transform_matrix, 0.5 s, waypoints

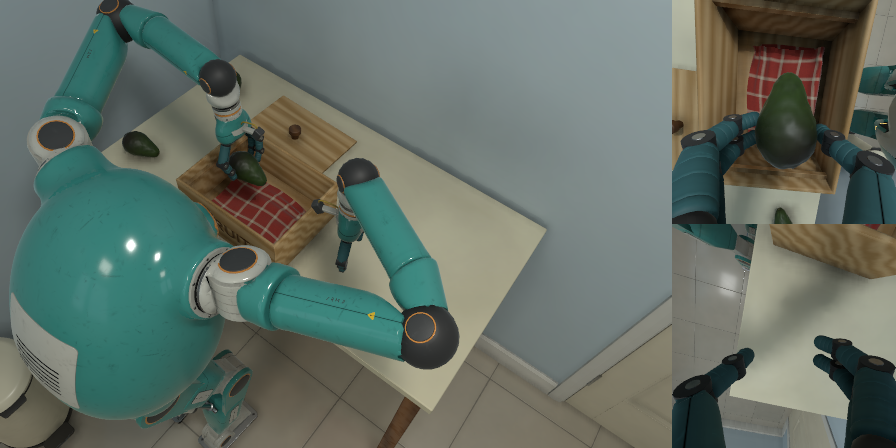R 313 -295 193, 1 0 -100, 94 33 1, 65, tips 0 -42 145, 12 41 146, -12 41 146. L 353 34 188, 1 -17 -99, -100 -5 0, 57, tips 0 41 145, 12 -33 146, -12 -34 147. Base. Camera -207 -582 1135, 48 30 -82, 60 -80 6
right matrix: -0.328 0.945 0.007 0.313 0.945 0.328 -0.001 -0.295 -0.003 0.006 -1.000 0.193; gripper: 0.065; thumb: 0.000 -0.042 0.145; index: 0.012 0.041 0.146; middle: -0.012 0.041 0.146
left matrix: 0.051 -0.999 0.014 0.353 -0.984 -0.053 -0.171 0.034 0.171 -0.005 -0.985 0.188; gripper: 0.057; thumb: 0.000 0.041 0.145; index: 0.012 -0.033 0.146; middle: -0.012 -0.034 0.147
base: 0.000 0.000 0.000

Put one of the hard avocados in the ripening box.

right matrix: -0.328 0.945 0.006 0.313 0.945 0.328 0.000 -0.295 -0.002 0.006 -1.000 0.192; gripper: 0.066
left matrix: -0.003 -1.000 -0.002 0.345 -0.985 0.003 -0.175 -0.033 0.175 0.001 -0.985 0.131; gripper: 0.042; thumb: 0.000 0.026 0.143; index: 0.012 -0.020 0.144; middle: -0.012 -0.022 0.144
